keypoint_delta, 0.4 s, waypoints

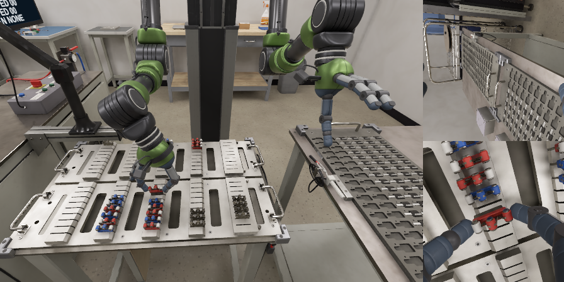R -146 438 370, -14 99 -1, -97 -14 17, 59, tips 0 -27 145, 12 24 150, -12 74 147. L 272 209 334, 6 47 -88, -3 88 47, 126, tips 0 75 145, 12 -74 147, -12 -74 147. Base. Camera 512, 1 61 80, 100 -2 0

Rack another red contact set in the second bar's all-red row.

R565482637489498503517503498t500503500i500495499m500500500 L500500500i500500500m500500500 B500500500
